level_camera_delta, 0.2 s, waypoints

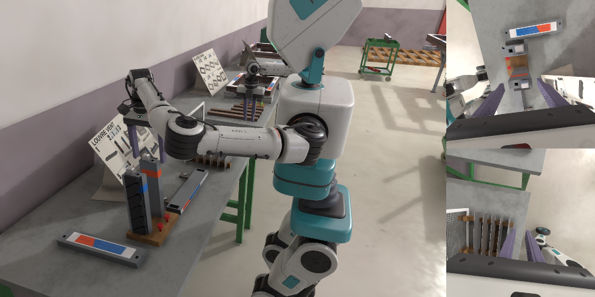R 143 587 1422, 0 100 0, 96 0 -29, 26. L -234 503 874, 1 100 0, -95 1 31, 90. Base. Camera 772, 1 47 88, 100 -2 0

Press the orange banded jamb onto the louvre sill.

R500500500 L499545500499500501500 B500500500
